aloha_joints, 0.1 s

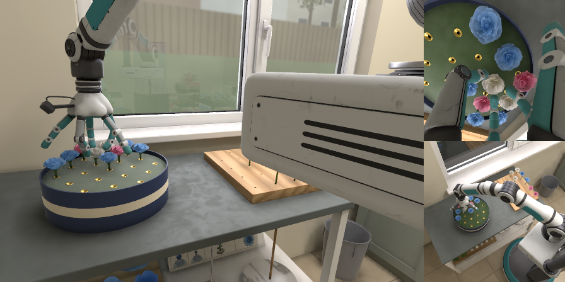R joints -19 60 66 1 53 60, 702 230 134, 1 1 -100, 75 -66 -1, 47, tips 0 -32 147, 109 -36 132, 18 25 147, -19 25 146, -108 -35 133. Torso joints 767. Base. Camera 8 370 347, 76 -59 -28, -61 -79 3
[-0.338, 1.054, 1.145, 0.016, 0.929, 1.050, 0.30, 0.000, -0.032, 0.147, 0.109, -0.036, 0.132, 0.018, 0.025, 0.147, -0.019, 0.025, 0.146, -0.108, -0.035, 0.133, 0.767, 0.000, 0.000, 0.000]

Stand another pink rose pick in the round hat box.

[-0.339, 1.054, 1.145, 0.016, 0.929, 1.050, 0.30, 0.000, -0.031, 0.147, 0.112, -0.036, 0.130, 0.018, 0.026, 0.146, -0.019, 0.026, 0.147, -0.112, -0.037, 0.130, 0.767, 0.000, 0.000, 0.000]
